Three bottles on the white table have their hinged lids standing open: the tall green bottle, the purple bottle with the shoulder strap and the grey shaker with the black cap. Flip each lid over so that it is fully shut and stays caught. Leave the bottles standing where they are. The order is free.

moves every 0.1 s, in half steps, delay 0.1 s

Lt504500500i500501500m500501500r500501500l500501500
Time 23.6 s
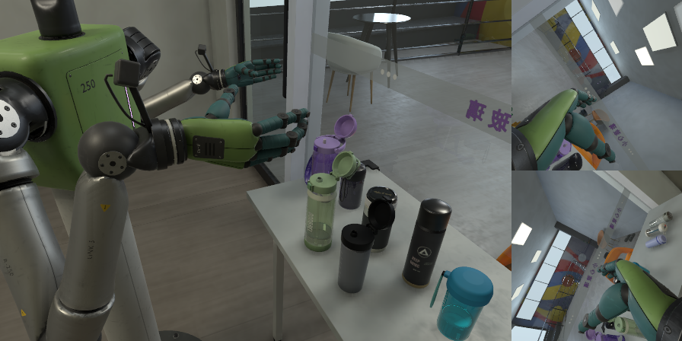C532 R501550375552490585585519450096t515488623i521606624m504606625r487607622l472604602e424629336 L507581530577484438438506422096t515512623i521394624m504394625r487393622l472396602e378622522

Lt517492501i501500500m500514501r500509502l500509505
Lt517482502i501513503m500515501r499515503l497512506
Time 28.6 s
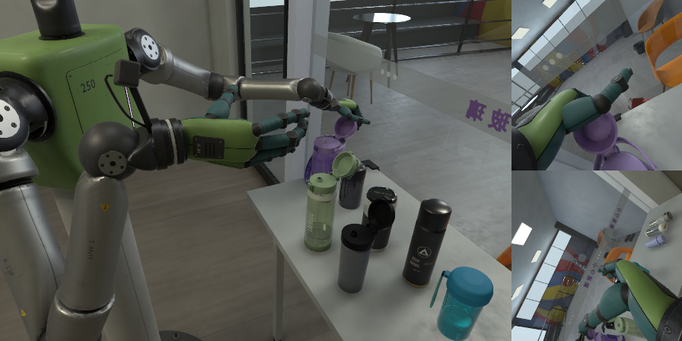C532 R501550375552490585585519450096t515488623i521606624m504606625r487607622l472604602e424629336 L576633528528595510413530460001t611448556i521433625m504432625r487432622l473430609e463600549

L475460488
L471456485i500501500
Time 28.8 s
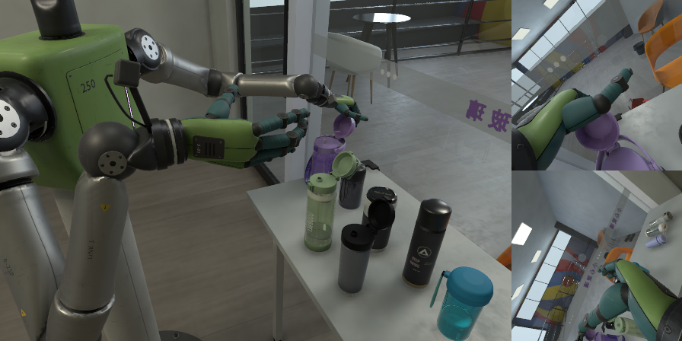C532 R501550375552490585585519450096t515488623i521606624m504606625r487607622l472604602e424629336 L574629527528595510413530460001t611448556i521432625m504432625r487432622l473430609e462598551

L464458478
L454466474
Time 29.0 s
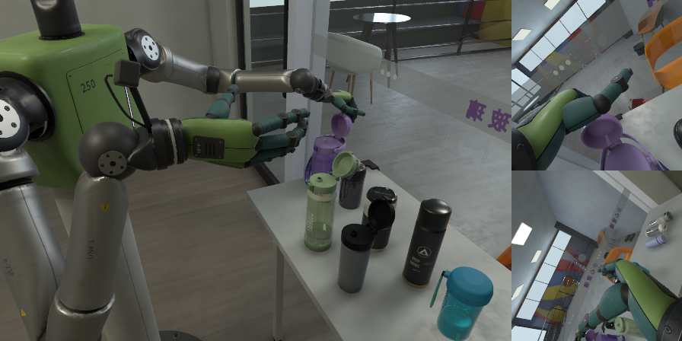C532 R501550375552490585585519450096t515488623i521606624m504606625r487607622l472604602e424629336 L570624525528595510413530460001t611448556i521433625m504432625r487432622l473430609e461596553

L445478471
L443492468
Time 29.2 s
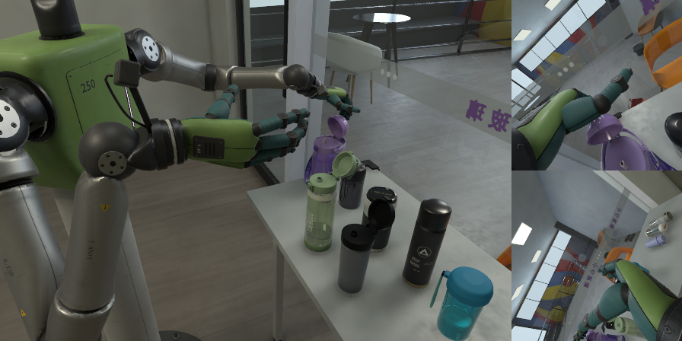C532 R501550375552490585585519450096t515488623i521606624m504606625r487607622l472604602e424629336 L565620522529595510413530460000t611448556i521433625m504432625r487432622l473430609e459594555

L443508468
L449518471
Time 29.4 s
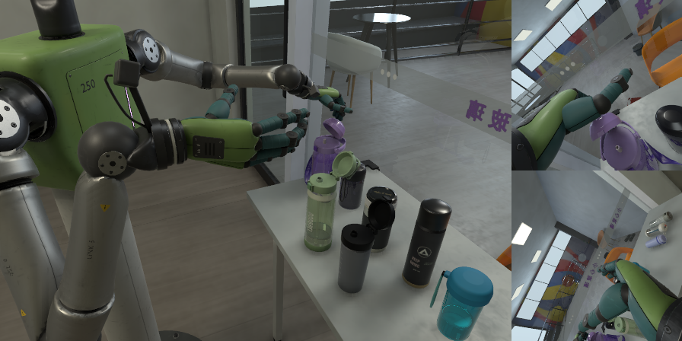C532 R501550375552490585585519450096t515488623i521606624m504606625r487607622l472604602e424629336 L559620518529595510413530460000t611448556i521433625m504432625r487432622l473430609e456593557

L458526478e481494510
L471528485
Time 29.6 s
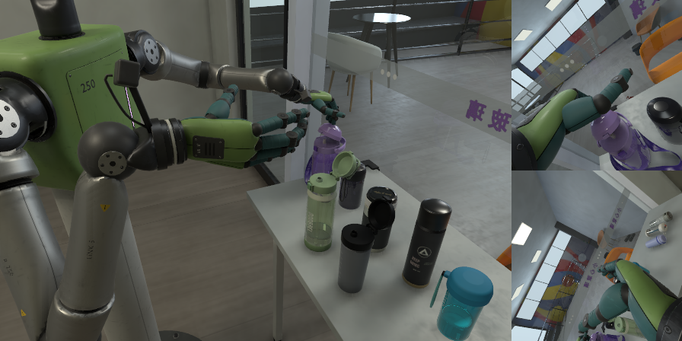C532 R501550375552490585585519450096t515488623i521606624m504606625r487607622l472604602e424629336 L552623515529595510413530460000t611448556i521433625m504432625r487432622l473430609e453592558

L483528490
L491526493
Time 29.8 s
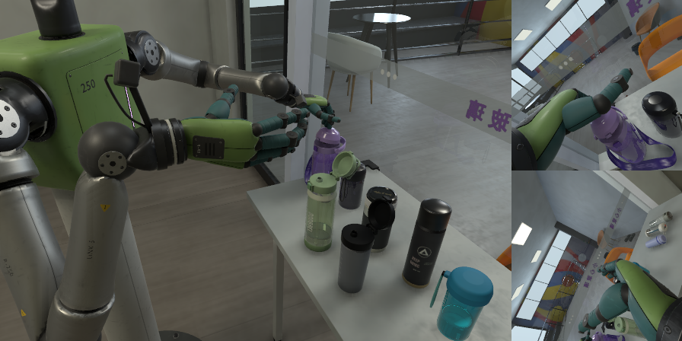C532 R501550375552490585585519450096t515488623i521606624m504606625r487607622l472604602e424629336 L550625514528595510413530460000t611448556i521433625m504432625r487432622l473430609e452592559

L496520498
L500512500m501501501
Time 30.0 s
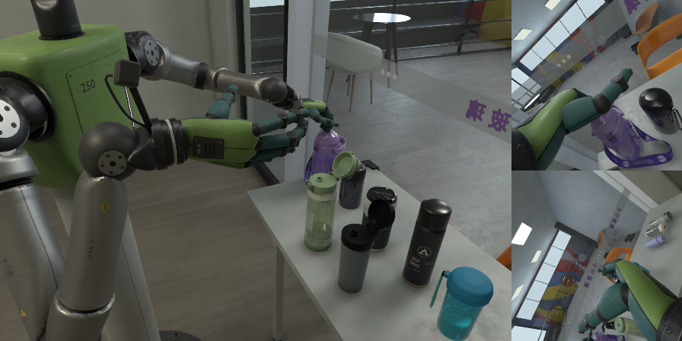C532 R501550375552490585585519450096t515488623i521606624m504606625r487607622l472604602e424629336 L550627513529595510413530460000t611448556i521433625m504432625r487432622l473430609e452594558

L500512500
Lm501502502
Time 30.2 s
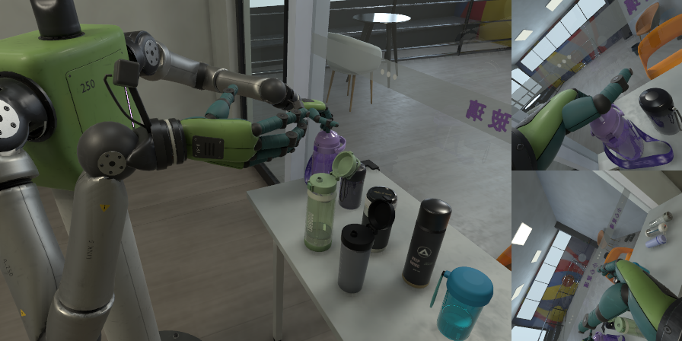C532 R501550375552490585585519450096t515488623i521606624m504606625r487607622l472604602e424629336 L550628514529595510414531460000t611448556i521433625m504432625r487432622l473430609e451594558

hold
Lm500502502
L500502498
L499476492m499501502
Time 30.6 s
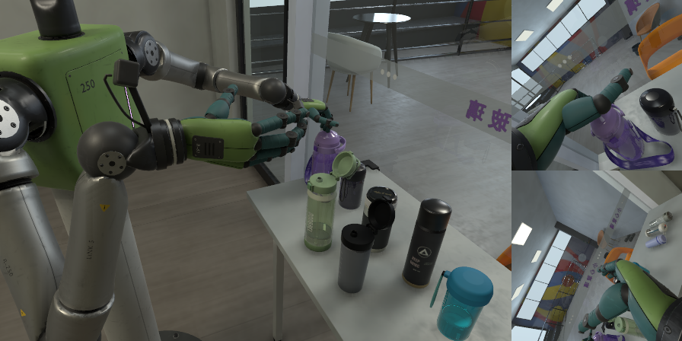C532 R501550375552490585585519450096t515488623i521606624m504606625r487607622l472604602e424629336 L550627514529595510414531460000t611448556i521433625m505433625r487432622l473430609e451594558

L500446474498504502500m499501500
L503420448498508498500m499499499
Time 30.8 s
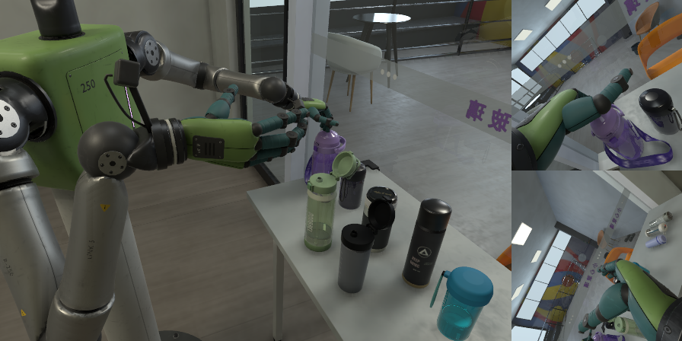C532 R502550375552490585585519450096t515488623i521606624m504606625r487607622l472604602e424629336 L549624512528595510413530460000t611448556i521433625m504434627r487432622l473430609e453593558

L501418426498510498500m500499498
L503428410498512498500
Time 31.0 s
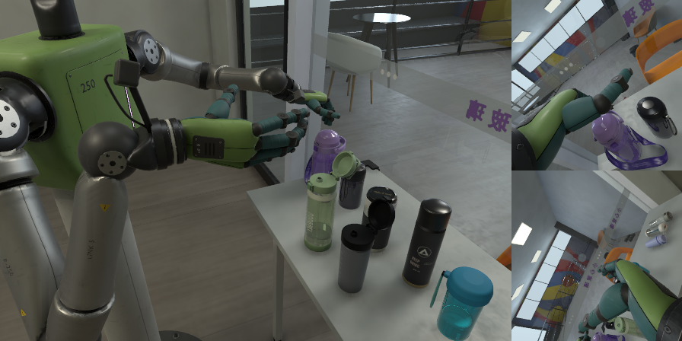C532 R501550375552490585585519450096t515488623i521606624m504606625r487607622l472604602e424629336 L550617507529595508412530462000t611448556i521433625m503434626r487432622l473430609e456594556

L504442400498514496500
L502452394498514496500e569528434
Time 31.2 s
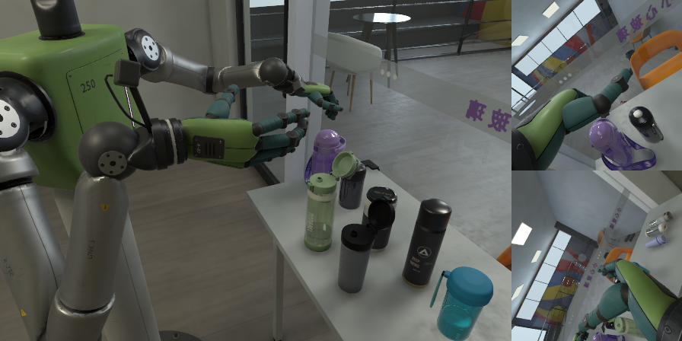C532 R501550375552490585585519450096t515488623i521606624m504606625r487607622l472604602e424629336 L550609498530595506411531466000t611448556i521433625m504433625r487432622l473430609e463597551

L502462390496514496500e569522428
L503470386496514496500
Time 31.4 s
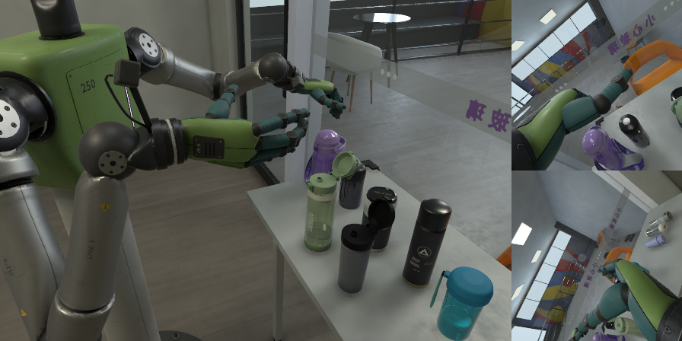C532 R502550375552490585585519450096t515488623i521606624m504606625r487607622l472604602e424629336 L550603486532595504410532471000t611448556i521433625m504433625r487432622l473430609e470601544

L503476384498516496500
L503484384498516496500
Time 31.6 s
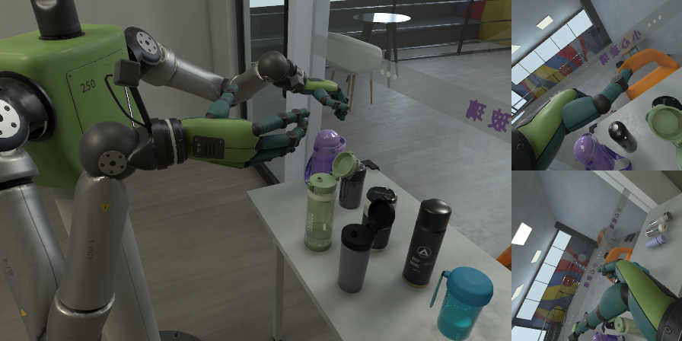C532 R502550375552490585585519450096t515488623i521606624m504606625r487607622l472604602e424629336 L551600473534594501409533475000t611448556i521433625m504433625r487432622l473430609e477603535

L502492394498512496500
L503500410496510498500
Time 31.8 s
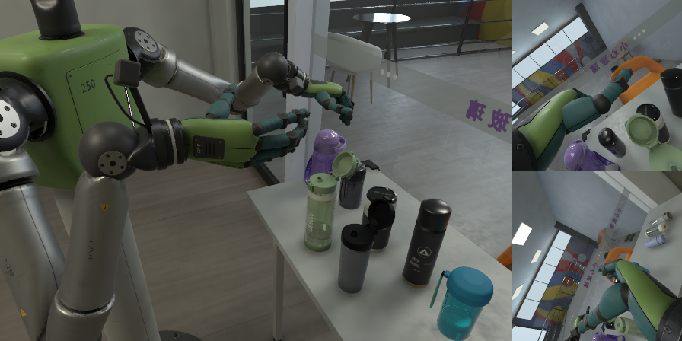C532 R501550375552490585585519450096t515488623i521606624m504606625r487607622l472604602e424629336 L551598461535594499408534481000t611448556i521433625m504433625r487432622l473430609e483605525

L502504438498508498500
L501504472e507500485
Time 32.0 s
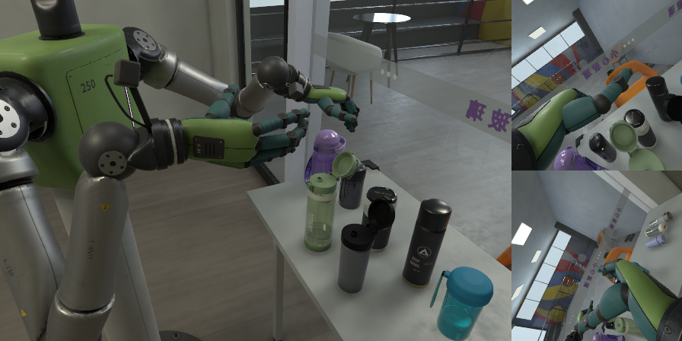C532 R502550375552490585585519450096t515488623i521606624m504606625r487607622l472604602e424629336 L551598450536593497408535484000t611448556i521433625m504433625r487432622l473430609e487607517

Le502496502
hold
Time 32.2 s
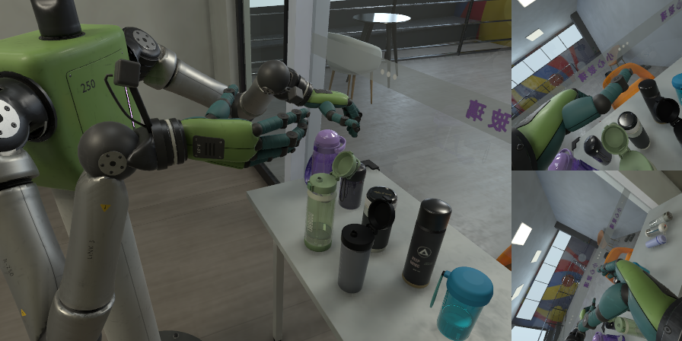C532 R502550375552490585585519450096t515488623i521606624m504606625r487607622l472604602e424629336 L551598446537593496408536485000t611448556i521433625m504433625r487432622l473430609e488607515

L500500500
Rt500504501i500495501m500495500r500495500l500497502 L512512505498500500500
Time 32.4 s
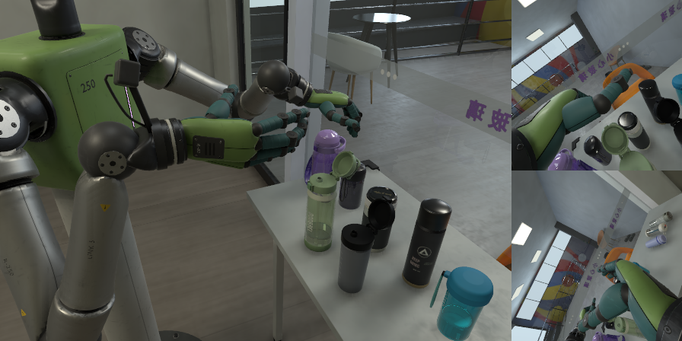C532 R501550375552490585585519450096t515488623i521606624m504606625r487607622l472604602e424629336 L551598447537593496408536485000t611448556i521433625m504433625r487432622l473430609e488606515

L533534515498498500500
R504510502i500495501m500495500r500495500l500497502 L546556520498496500500
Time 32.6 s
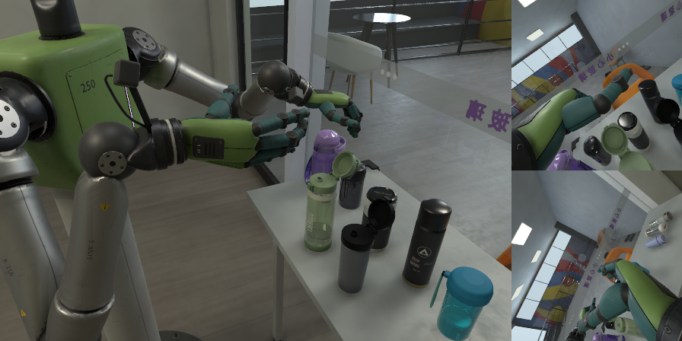C532 R501550375552490585585519450096t515489623i521604625m504605625r487606622l472604603e424629336 L552599447537593496408536485000t611448556i521433625m504433625r487432622l473430609e488607516

R514530503498498500500t500506500i500495500m500495500r500495500l500496502 L543566516
R526554504494496499500t500504500i500497500m500499500r500495500l500496502 L529572511
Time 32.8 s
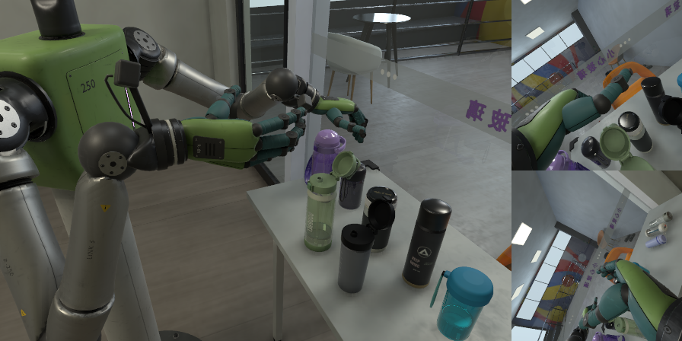C532 R502550375552490585585519450094t515492624i521600625m504601625r488602622l472601604e424630336 L557605449537593496408536483000t611448556i521433625m504433625r487432622l473430609e485608517

R535576507492494499500t500509502i500496501m500498500 L514574505e475518514
R541588510492494497500t500501500i500499500m500498500r500499500l500501499 L498564500
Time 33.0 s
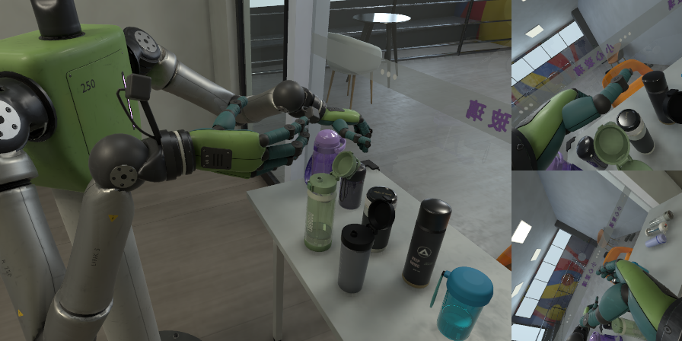C532 R504556376551492586585518451087t515496624i521597625m504599625r488598622l472599605e420632338 L561613450537593496408536483000t611448556i521433625m504433625r487432622l473430609e483611518

R541592510492494497500t500507501i500497500l500499500 L484544495
R541592510492494499500t500514500i500493500m500496500 L475518490
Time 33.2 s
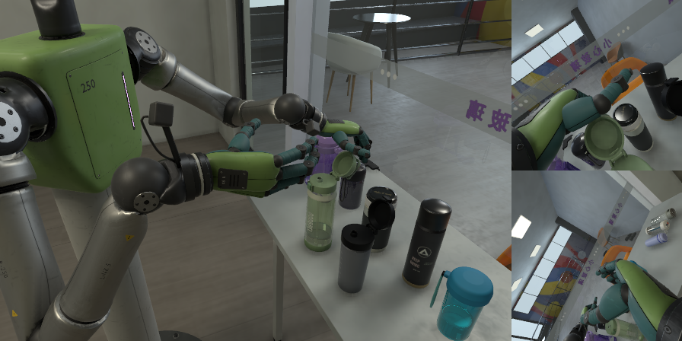C532 R509565377549494587587515453083t515499625i521596626m504598625r488597622l472598606e415635340 L561620450537593496408536483000t611448556i521433625m504433625r487432622l473430609e480612520

R543594508490494499500t500520500i500490501m500495500l500499501 L469490487
R543592508490494499500t500494499i500503500m500499500 L469470487
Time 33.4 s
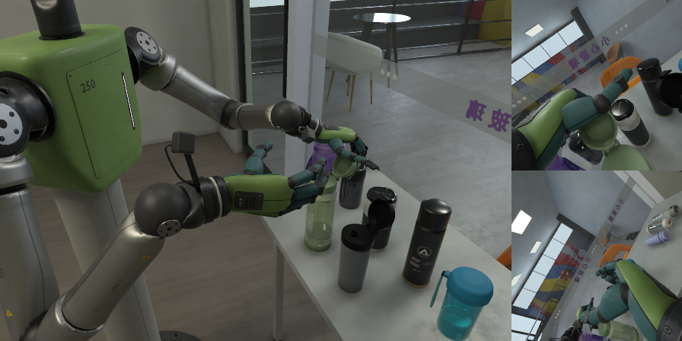C532 R513576378546496589588514455076t515504625i521593626m504597625r488597622l472597606e410636341 L558622449537593496408536483000t611448556i521433625m504433625r487432622l473430609e479614520

R543592508492494499500m500502500 L471462489500500502500
R541590510492494499500 L471462489i500499500
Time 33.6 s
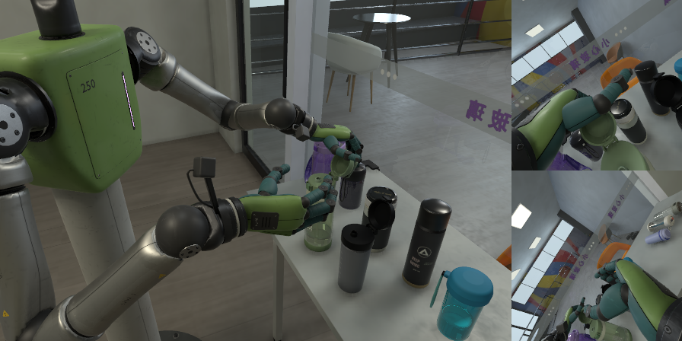C532 R518586379544499590589511456064t515513625i521589627m504594625r488597622l472598606e408637341 L555619448537593495408536483000t611448556i521433625m504433625r487432622l473430609e479614519

R541592510492494499500m500501500 L463464486
R541590510490494499500 L456472482
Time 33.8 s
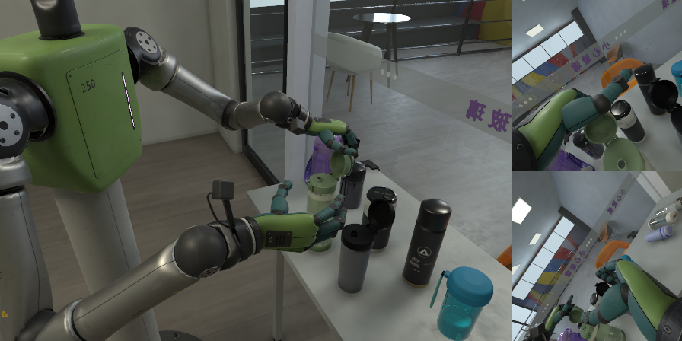C532 R524598381541502591591509459082t515499625i521596626m504596625r488597622l472597606e407636341 L551614446537593495408535483000t611448556i521432625m504433625r487432622l473430609e481614517

R543590510490494499500t500499500 L450482479i500501500e505502486
R543590508492494499500 L448496479i500501500e501506488
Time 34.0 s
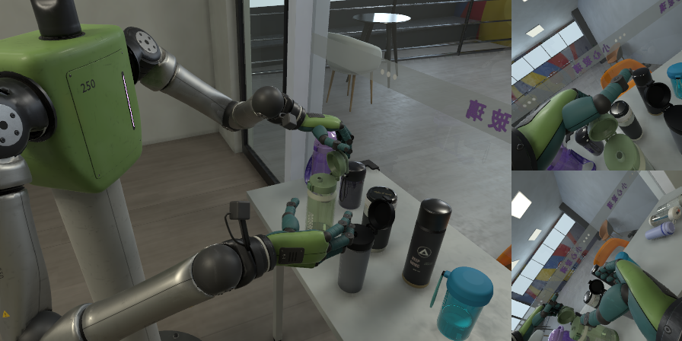C532 R527606381539504592592508460083t515498624i521596626m504596625r488597622l472597606e408636341 L547612445537593495408535483001t611448556i521432625m504433625r487432622l473430609e481614516

R541592510492494499500 L448512479
R541590510490494497500 L452524479
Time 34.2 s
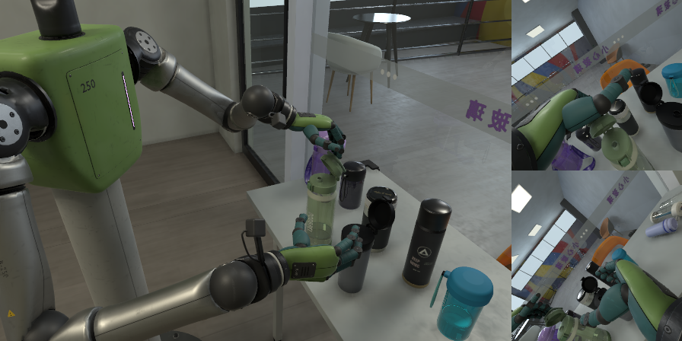C532 R532616382537507593593506463084t515497624i521596626m504596625r488597622l472597606e410636341 L541611443537593495408536483000t611448556i521432625m504433625r487432622l473430609e481615515

R543592510490494497500 L463526484
R543590510490496499500 L477526492
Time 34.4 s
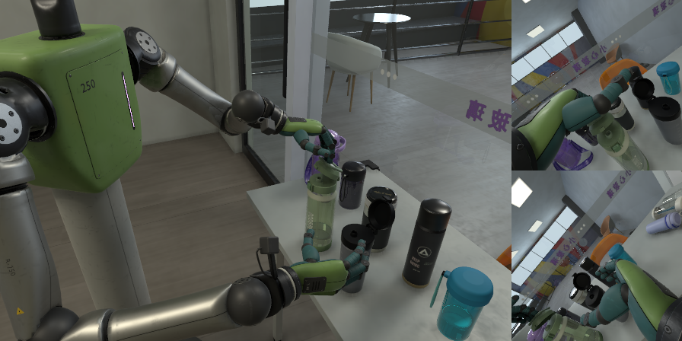C532 R536626384535509593593504465084t515497624i521596626m504596625r488597622l472597606e414636343 L536613440537593495408536483000t611448556i521433625m504433625r487432622l473430609e480617514

R541592512490494499500 L486524495
R539582510492494499500 L492522497r500500499
